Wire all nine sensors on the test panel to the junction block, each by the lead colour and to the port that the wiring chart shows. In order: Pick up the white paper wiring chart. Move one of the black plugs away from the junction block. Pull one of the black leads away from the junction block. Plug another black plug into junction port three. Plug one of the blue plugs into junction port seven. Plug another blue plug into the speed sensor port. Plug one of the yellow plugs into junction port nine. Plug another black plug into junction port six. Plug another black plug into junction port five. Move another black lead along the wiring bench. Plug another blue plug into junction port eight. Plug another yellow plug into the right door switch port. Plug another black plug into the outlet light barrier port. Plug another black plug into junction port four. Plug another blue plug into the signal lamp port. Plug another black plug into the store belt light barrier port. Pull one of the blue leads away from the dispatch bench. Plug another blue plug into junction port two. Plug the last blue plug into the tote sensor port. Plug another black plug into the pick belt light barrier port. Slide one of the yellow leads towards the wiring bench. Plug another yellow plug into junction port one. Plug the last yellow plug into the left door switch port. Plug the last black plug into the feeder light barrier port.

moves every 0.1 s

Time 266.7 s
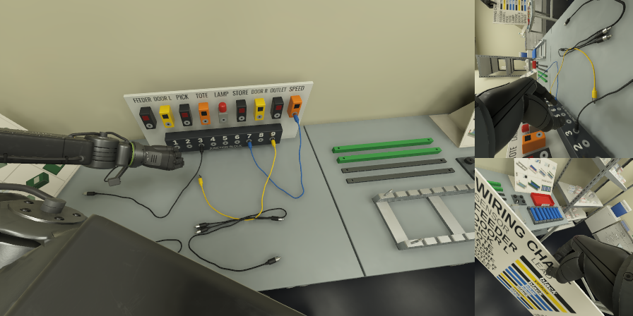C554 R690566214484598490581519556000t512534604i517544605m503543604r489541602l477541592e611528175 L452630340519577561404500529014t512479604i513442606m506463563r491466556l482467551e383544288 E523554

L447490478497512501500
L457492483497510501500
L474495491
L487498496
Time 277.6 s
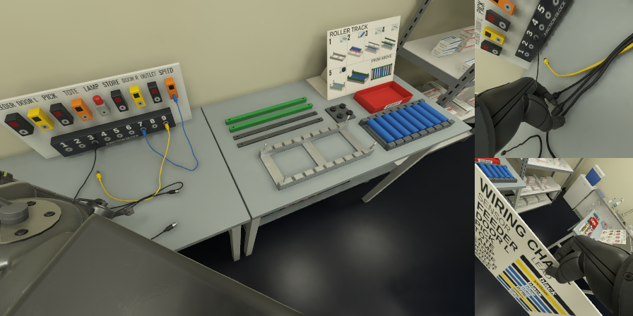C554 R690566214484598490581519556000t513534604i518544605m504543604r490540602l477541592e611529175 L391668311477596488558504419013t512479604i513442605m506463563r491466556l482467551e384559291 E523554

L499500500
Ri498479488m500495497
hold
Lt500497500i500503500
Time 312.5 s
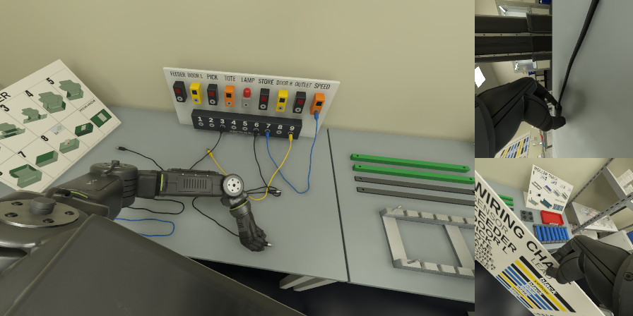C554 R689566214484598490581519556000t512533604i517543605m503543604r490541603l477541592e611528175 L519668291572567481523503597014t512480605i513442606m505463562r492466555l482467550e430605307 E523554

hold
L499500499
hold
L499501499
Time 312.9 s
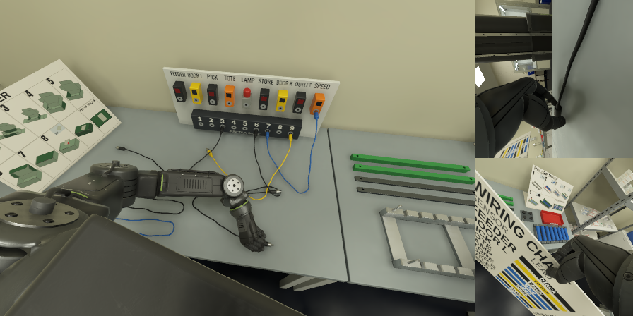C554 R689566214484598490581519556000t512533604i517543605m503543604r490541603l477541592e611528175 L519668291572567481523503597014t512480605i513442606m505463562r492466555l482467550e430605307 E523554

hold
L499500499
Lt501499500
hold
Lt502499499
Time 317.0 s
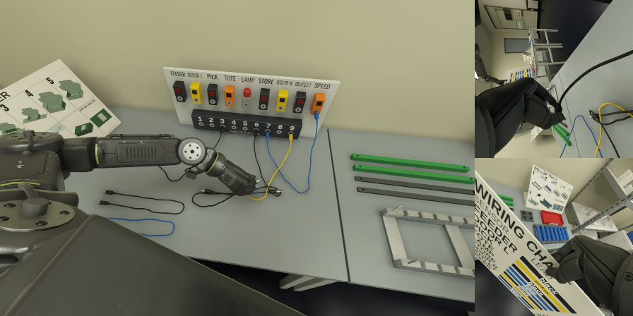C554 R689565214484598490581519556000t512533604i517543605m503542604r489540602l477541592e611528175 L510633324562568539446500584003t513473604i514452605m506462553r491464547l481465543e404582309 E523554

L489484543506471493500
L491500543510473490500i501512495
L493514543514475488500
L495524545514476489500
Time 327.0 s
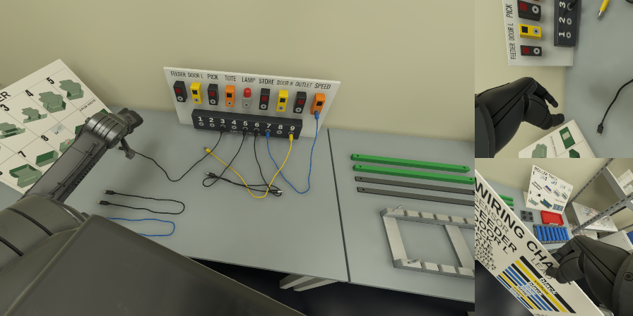C554 R690565214484598490581519556000t512533604i517543605m503543604r490541602l477541592e611529175 L414629372443574537446501416006t513474604i513447605m505464562r492466556l482467550e395600270 E523554

L558513477509517511500t500499500i500501500r500501500l500499500
L560514476509520511500t501495498i501506498r500500499l500500499
L560515475509523509500t500503501i500497501r500500501l500500501
L559516475508526507500
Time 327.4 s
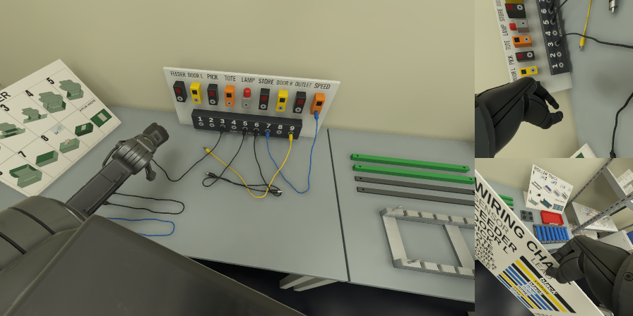C554 R690566214484598490581519556000t512533604i517543605m503543604r490541602l477541592e611529175 L434634364446561557428501431001t513471604i514450605m505464562r492466556l482467550e399606263 E523554

L557516475508528505500i499496501
L554515476507530504500
L551515478506532502500r500500499
L548514480504533501500
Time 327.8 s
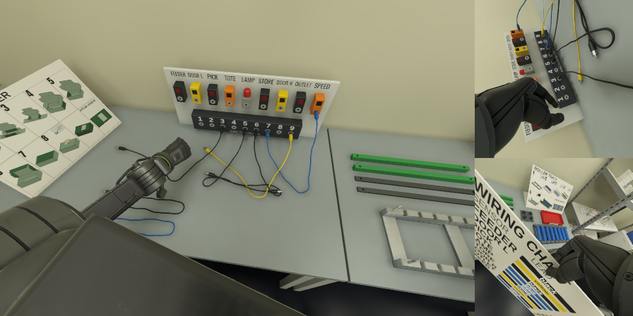C554 R690566214484598490581519556000t512533604i517543605m503543604r490541602l477541592e611528175 L454638357466553578409501460005t513474604i513448605m505464562r492466556l482467551e399606259 E523554

L544514482503533500500
L540513483502532500500
L537513484501532500500
L535512485500533500500
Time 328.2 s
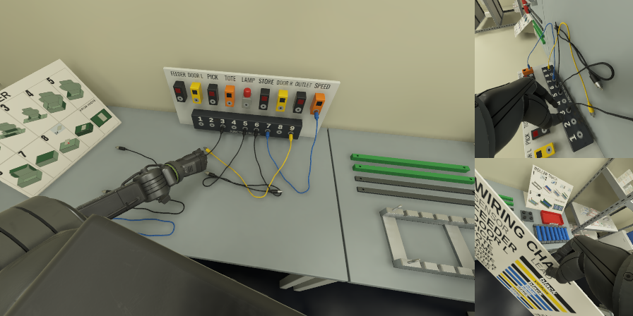C554 R690565214484598490581519556000t512533604i517543605m503543604r490541602l477541592e611528175 L470642351497551586400501496005t513474604i513448605m505464562r492466555l482467551e394600266 E523554

L534512487499533499500
L532512488498533499500
L530511489498533500500
L527511490498532500500
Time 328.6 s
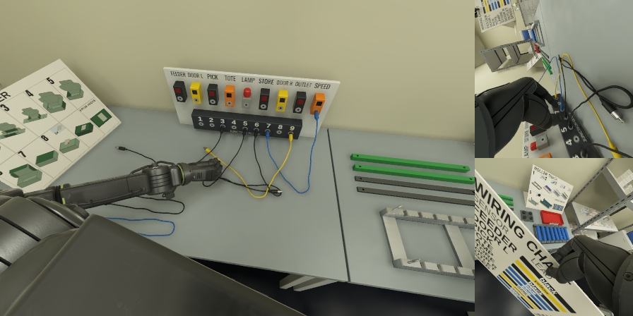C554 R690566214484598490581519556000t512533604i517543605m503543604r490541602l477541592e611529175 L484646346530551581406502534005t513474604i513448605m505464562r492466555l482467551e392591283 E523554

L525510492498532501500
L523510493497532501500
L522509493497532502500
L522509494496532503500
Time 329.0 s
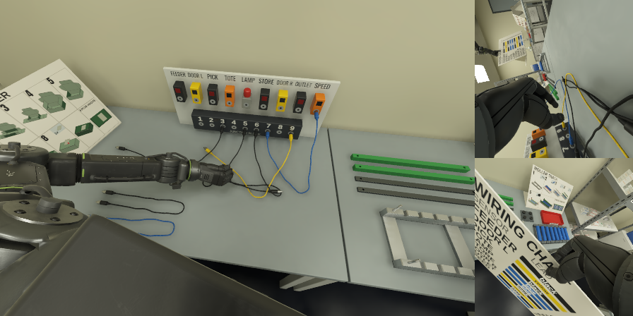C554 R690566214484598490581519556000t512533604i517543605m503543604r490541602l477541592e611528175 L494650342556553563424502566005t513474604i513448605m505464562r492466555l482467551e398582302 E523554

L523509494497532504500
L524509495497532504500
L524509495497532504500
L524508496497532505500
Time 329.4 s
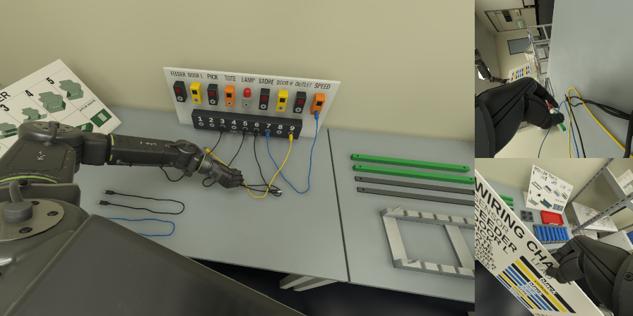C554 R690565214484598490581519556000t512533604i517543605m503543604r490541602l477541592e611528175 L503653339574557537454502589005t513474604i513448605m505464562r492466555l482467551e410581314 E523554

L524508496498532505500
L525507496499532505500
L525507496499531505500
Rt502530482 L525507495499530505500
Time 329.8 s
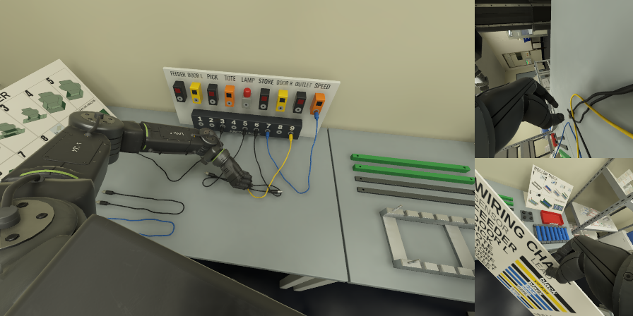C554 R689565214484598490581519556000t512533604i517543605m503543604r490541602l477541592e611528175 L512656336579561507490502599005t513474604i513448605m505464562r492466555l482467551e427583322 E523554

L521506496499525504500
L516504497499519503500
L509502498499511502500
hold
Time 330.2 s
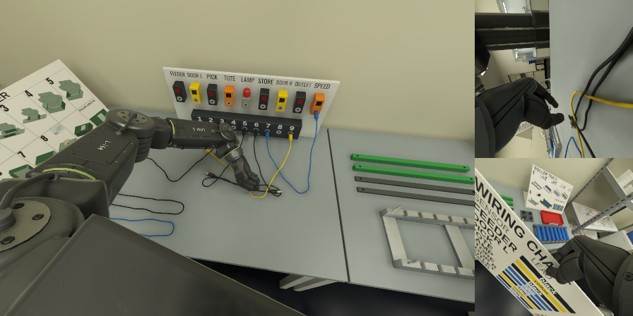C554 R689566214484598490581519556000t512533604i517543605m503543604r490541602l477541592e610528175 L517658335576564489511503599005t513474604i513448605m505464562r492466555l482467551e442585325 E523554

hold
hold
hold
hold
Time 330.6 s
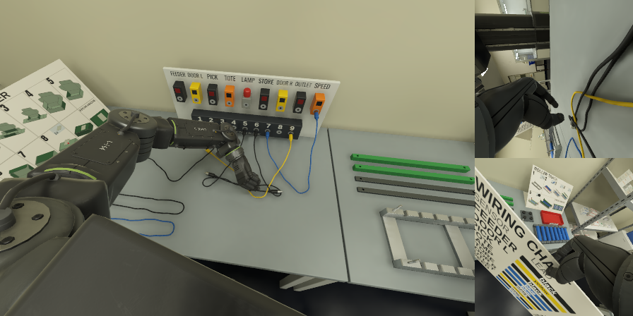C554 R689565214484598490581519556000t512533604i517543605m503543604r490541602l477541592e611528175 L518658335576564489512503599005t513474604i513448605m505464562r492466555l482467551e443585326 E523554

L502507499
L505515499
L506520499
L505521499
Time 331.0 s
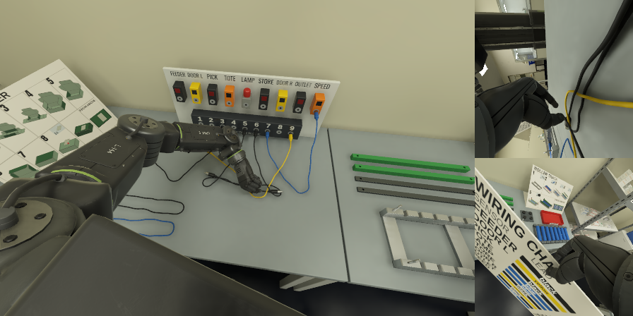C554 R689565214484598490581519556000t512533604i517543605m503543604r490541602l477541592e611528175 L520663335576564489512504599005t513474604i513448605m505464562r492466555l482467551e447588325 E523554

L504519499
L502517499
L500511499
hold
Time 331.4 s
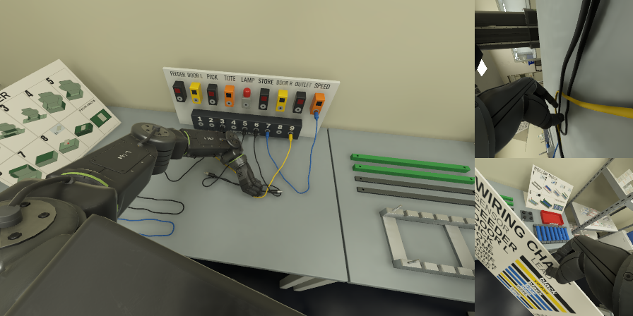C554 R689566214484598490581519556000t512533604i517543605m503543604r490541602l477541592e610528175 L520668335576564489512504599005t513474604i513448605m505464562r492466555l482467551e452592322 E523554

hold
hold
Lt500497500i500502500
Lt500495500i500504500
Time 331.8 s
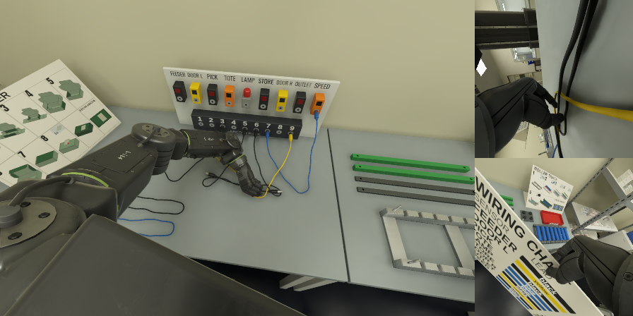C554 R689565214484598490581519556000t512533604i517543605m503543604r490541602l477541592e611528175 L521669335576564489511503599004t512473605i513449605m505464562r492466555l482467551e452592322 E523554

Lt500495500
Lt500495500i500504500
Lt500495500i500504500
Lt500495500i500504500
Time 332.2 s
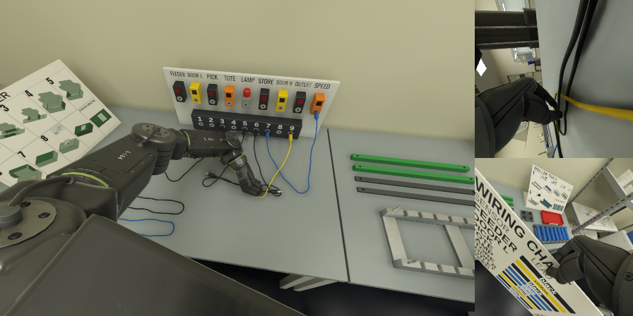C554 R689566214484598490581519556000t512533604i517543605m503543604r490541602l477541592e611528175 L521669335576564489511503599000t512468605i513453606m505464562r492466555l482467551e452592322 E523554

Lt501495500i501505500
Lt500493499i501506499
Lt500492499i501507498
Li500504499
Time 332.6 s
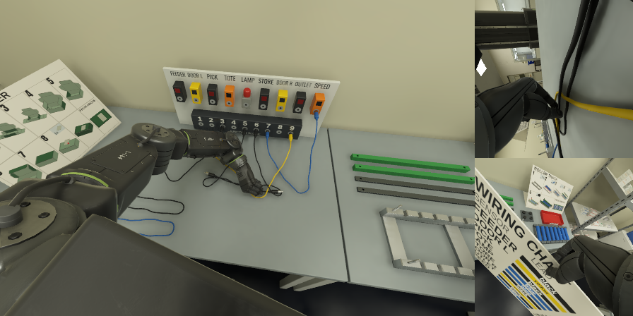C554 R689565214484598490581519556000t512533604i517543605m503543604r490541602l477541592e611528175 L521669335576564489511503599000t512466606i513453606m505464562r492466555l482467551e452592322 E523554

Lt501491497i502509497m500500499r500500499l500500498
Lt501490497i502511497m500500498r500500498
Lm500500497r500500497l500500498
Ll500500498
Lm500500498r500500498
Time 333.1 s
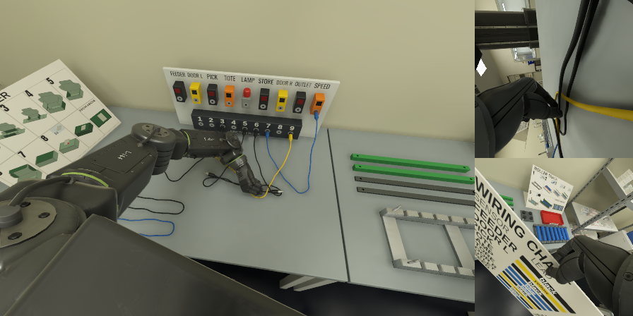C554 R689566214484598490581519556000t512533604i517543605m503543604r490541602l477541592e611528175 L521668335576564489511503599000t512466606i514454606m505463560r492466553l482467548e452592322 E523554

L498496500m500500498r500499498l500499498
L497491499
L495485499501500501500
L492482498501500502500
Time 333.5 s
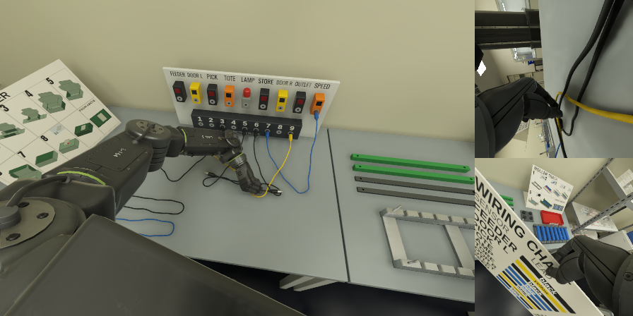C554 R689566214484598490581519556000t512533604i517543605m503543604r490541602l477541592e611528175 L520666334575565490511503599000t512466606i514454606m505463557r492465551l482466546e449591323 E523554

L490480498500500503500
L488479497500500504500
L489479497500500504500
L489481497500501504500
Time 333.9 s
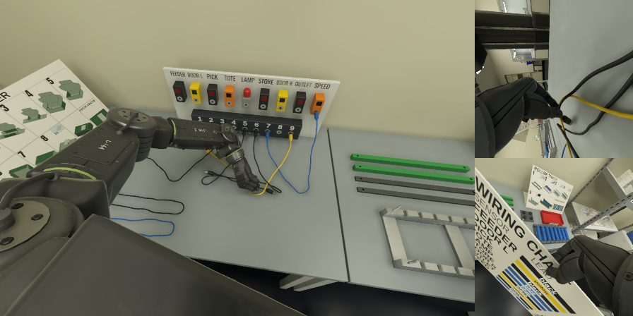C554 R689565214484598490581519556000t512533604i517543605m503543604r490541602l477541592e611528175 L517660334573568490511503599000t512466606i514454606m505463557r492465551l482466546e442585326 E523554

L491485498
Rt502530484i499480489r501494497
hold
hold
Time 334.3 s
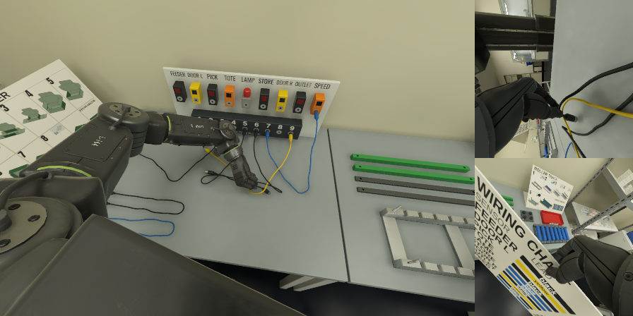C554 R689565214484598490581519556000t512533604i517543605m503542604r489540602l477541592e611528175 L515656333571570490512503599000t512466606i514454606m505463557r492465551l482466546e440582327 E523554

hold
hold
hold
L495493498501500501500
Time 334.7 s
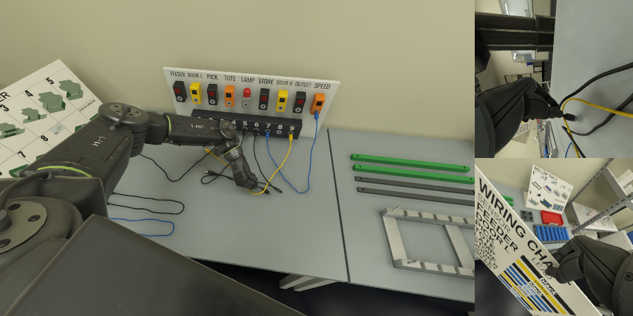C554 R689566214484598490581519556000t512533604i517544605m503542604r489540602l477541592e611528175 L515656333571570489512503599000t512466606i514454606m505463557r492465551l482466546e440582327 E523554

L491485497
L486478497502500502500
L484475496502500502500
L483475495502500502500
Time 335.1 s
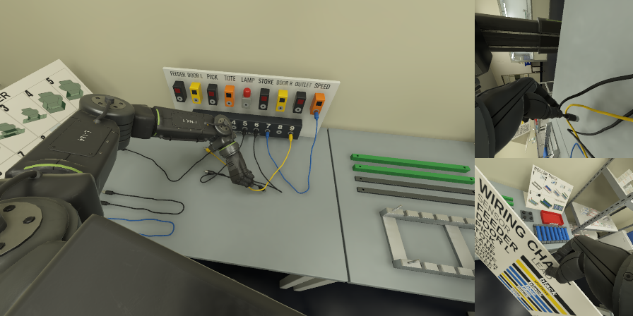C554 R689565214484598490581519556000t512534604i517544605m503542604r489540602l477541592e611528175 L511649333569572491511501599000t512466606i514454606m505463557r492465551l482466546e434577327 E523554

L483474492501500502500t501489497i502511497
L482474490501500502500t501488496i502512496m500500499e478478499
L482474488r499500499l500500499
L483476488500500502500
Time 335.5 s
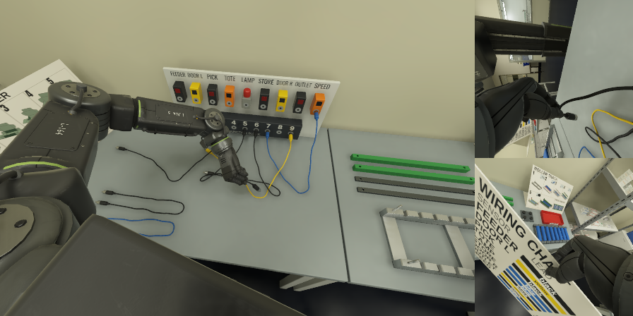C554 R689566214484598490581519556000t512534604i517544605m503542604r489540602l477541592e611528175 L505641329568573493511500599000t513467606i515455606m505463557r492465550l482466546e425570327 E523554

L485480489
L490487493
L494493496m500499499
hold
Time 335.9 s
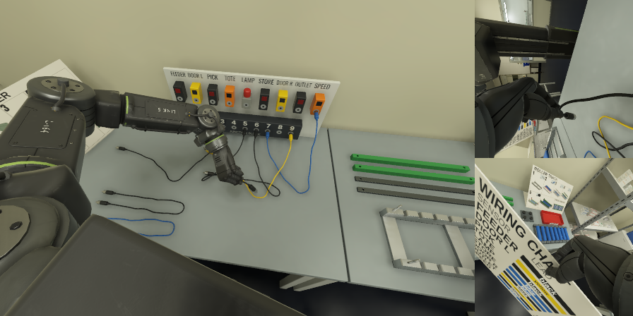C554 R689566214484598490581519556000t512534604i517544605m503542604r489540602l477541592e611528175 L503637327567574493511500599000t513467606i515455606m505463556r491465550l482466545e421566326 E523554

L499499500500501500500
hold
hold
L501504490500500499500
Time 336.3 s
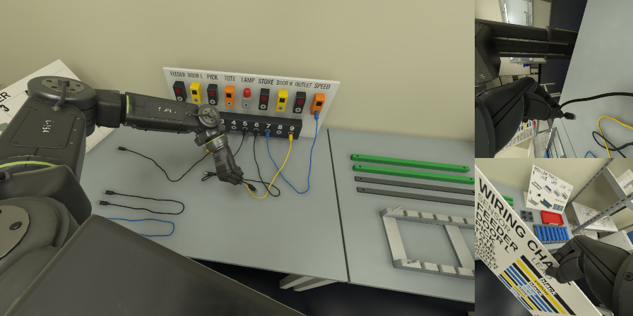C554 R689566214484598490581519556000t512534604i517544605m503542604r489540602l477541592e611528175 L503637327566574492512500599000t513467606i515455606m505462556r491465550l482466545e421566326 E523554

L505509480500499498500
L510514468
L513518460500498497500
L514520455499498497500
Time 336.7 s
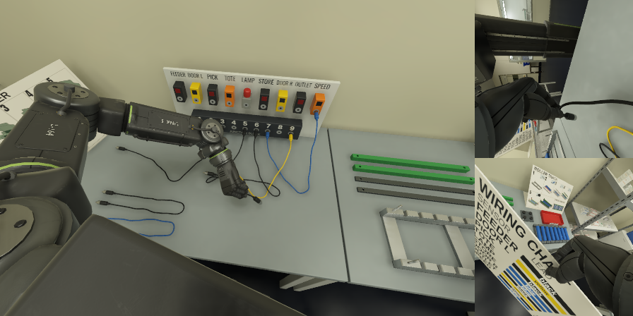C554 R689566214484598490581519556000t512534604i517544605m503542604r489540602l477541592e611528175 L506641319568573493511500599000t513467606i515455606m505462556r491465550l482466545e421569325 E523554

Rt501530483i499479488r501496498 L514522454499498496500
L511523459499499496500
L508525466499499496500
L504525475499499497500
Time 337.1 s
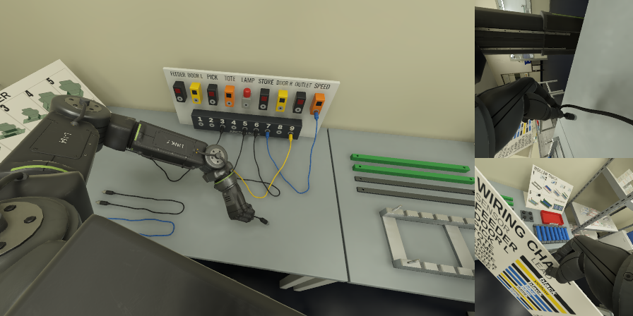C554 R689566214484598490581519556000t512534604i517544605m503543604r489540602l477541592e611528175 L510649305571570493509500600000t513467606i515455606m505462556r491465550l482466545e422575324 E523554

L501525482499499498500
L498525488499499498500
L496525492
L495525494499499498500
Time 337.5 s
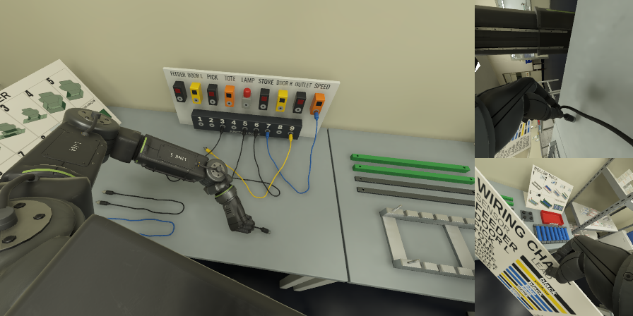C554 R689566214484598490581519556000t512534604i517544605m503543604r489540602l477541592e611528175 L511658300573568493508502600000t513467606i515455606m505462556r491465550l482466545e424581322 E523554

L494525496
L494524496499499499500
L495522497499499499500
L496515498
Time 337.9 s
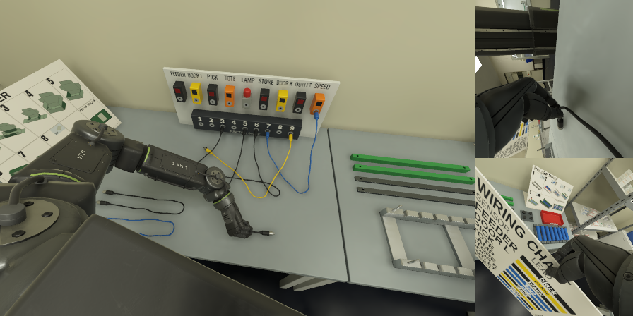C554 R689566214484598490581519556000t512534604i517544605m503543604r489540602l477541592e611528175 L509667298574567493507503600000t513467606i515455606m505462556r491465550l482466545e425587319 E523554

hold
Lt500493498i500505498m500501502r500500501l501500501
Lt499503499i498495500m500501504r501501502
Lt500511499i498488500m500500505r501502503l500500501
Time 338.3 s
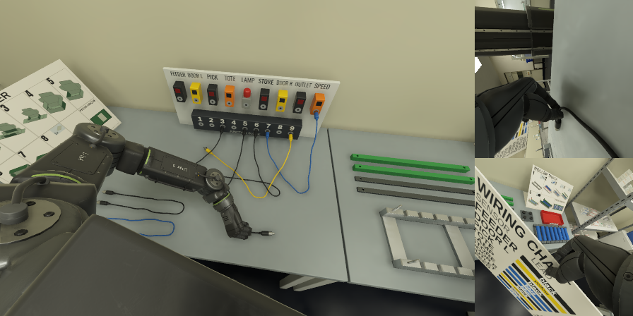C554 R689566214484598490581519556000t512534604i517544605m503543604r489540602l477541592e611528175 L509668298574567493507503600000t513470606i514455606m505463558r492466551l482466546e425588319 E523554

Lt500511498i498484500m500500505r500502503l501502503
Lt500510498r500500502
Lt500504499i500495499l500500501
Lt500501500i500500499r500499501l500500501
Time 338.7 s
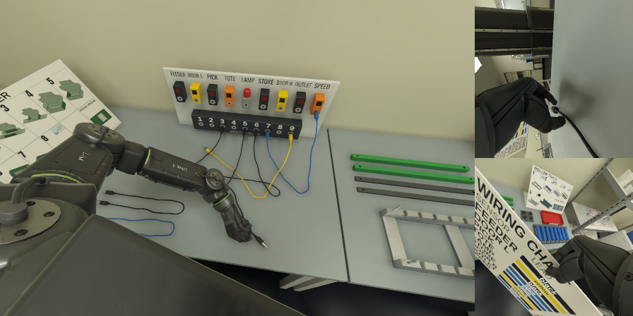C554 R689566214484598490581519556000t512534604i517544605m503543604r489540602l477541592e611528175 L509668298574567493507503600015t513480604i513441606m505463562r492467554l482467548e425588319 E523554

Lr500500501
hold
L499498500r500500501l500500501
L496488501500499500500
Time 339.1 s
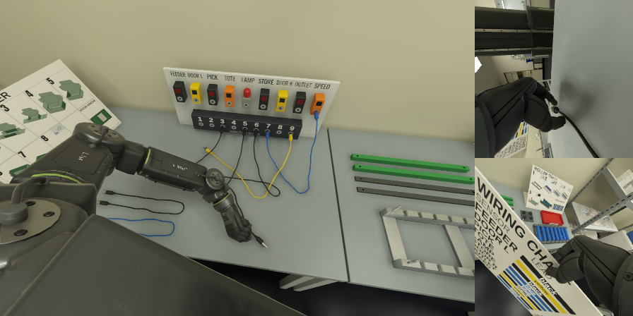C554 R689566214484598490581519556000t512534604i517544605m503543604r489540602l477541592e611528175 L509667299574567493506503600014t513479604i513442605m505463562r492467555l482468550e425588319 E523554

L494476503500497500500
L490463505500495500500e479474504
L489456506500494499500e476470503
L489457505500495499500
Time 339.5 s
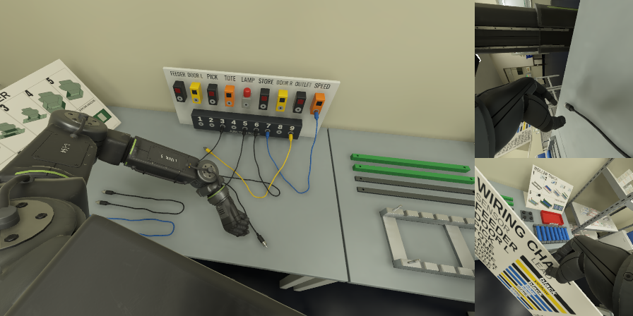C554 R689565214484598490581519556000t512534604i517544605m503543604r489540602l477541592e611528175 L506655300574567498501503600014t513479604i513442605m505463562r492467555l482468550e419581320 E523554

L491463504500496499500
L494477502
L496488501
hold
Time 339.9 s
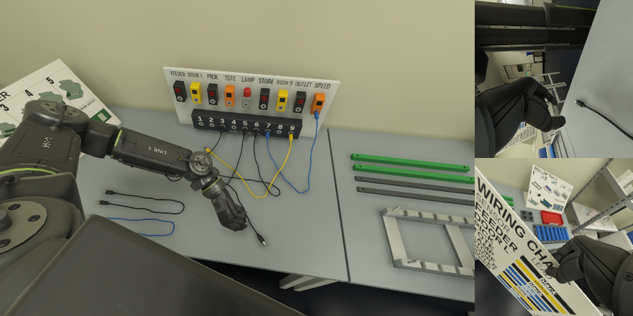C554 R689565214484598490581519556000t512534604i517544605m503543604r489540602l477541592e611528175 L505647302574567500498503600014t513479604i513442605m505463562r492467555l482468550e414574320 E523554

L498499500
hold
hold
hold
L488497504500497498500
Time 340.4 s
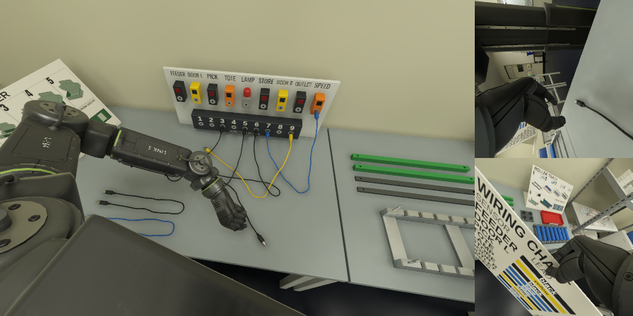C554 R689565214484598490581519556000t512534604i517544605m503543604r489540602l477541592e611528175 L505647302574567499498503600014t513479604i513442605m505463562r492467555l482468550e414574319 E523554

L477494510500494496500
L460491517501490493500
L449488522501486491500
L440488523502482490500
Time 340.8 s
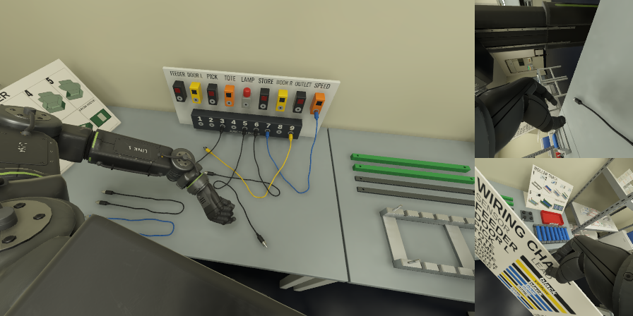C554 R689565214484598490581519556000t512534604i517544605m503543604r489540602l477541592e611528175 L494644307578562507488503599014t513479604i513442605m505463562r492467555l482468550e402571312 E523554

L437488522502479491500
L436490520503475492500
L437492517503472494500
L439495514502469495500
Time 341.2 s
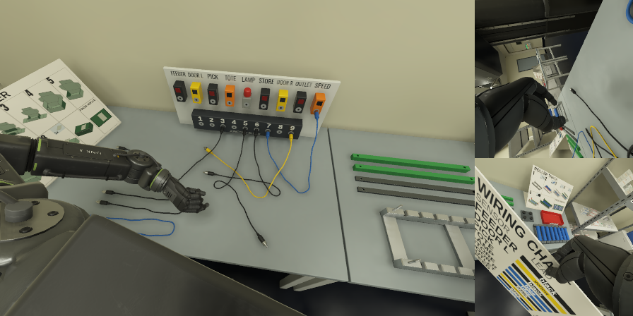C554 R690565214484598490581519556000t512534604i517544605m503543604r489540602l477541592e611529175 L474641315578554531462503592014t513479604i513442605m505463562r492467555l482468550e388562298 E523554

L442498510502468497500
L446500507501468498500
L450501505501468499500
L453502503500468500500
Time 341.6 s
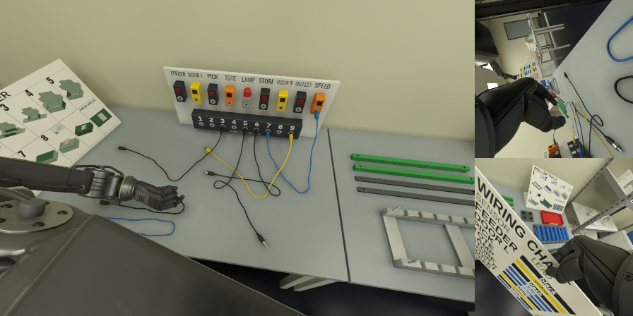C554 R690565214484598490581519556000t512534604i517544605m503543604r489540602l477541592e611529175 L455640319563551558431504572014t513479604i513442605m505463562r492467555l482468550e383553288 E523554

L456503501499468501500
L459504500499467501500
L461505499498467501500e494492484
L462506498498467501500
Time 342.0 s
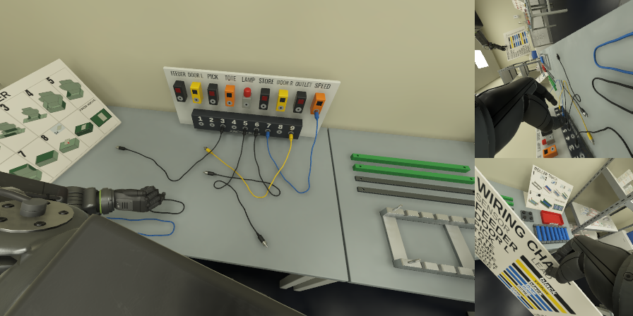C554 R690565214484598490581519556000t512534604i517544605m503543604r489540602l477541592e611529175 L440641320537553576409504541014t513479604i513442605m505463562r492467555l482468550e381548283 E523554

L464506497497468501500
L465507496497468500500
Rt500530483i498480489r501495497 L467507497497468500500
L468508497496468500500e502502504
